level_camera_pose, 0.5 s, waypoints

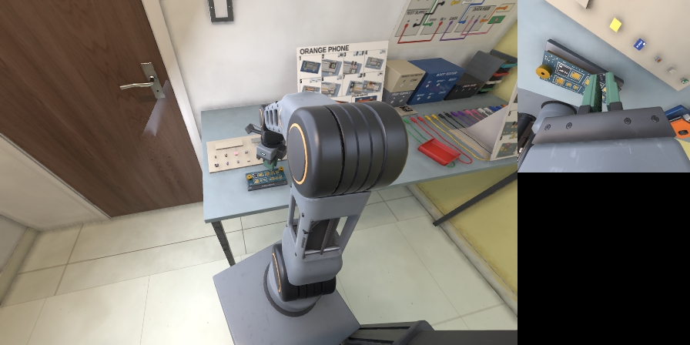R 40 495 449, 0 100 0, 56 0 83, 11. Base. Head -27 51. Camera 545, 0 77 64, 100 0 0
R510624362500600500556500583011 B500500500 E500500

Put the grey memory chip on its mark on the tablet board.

R505624356500600500480500598010 E501499
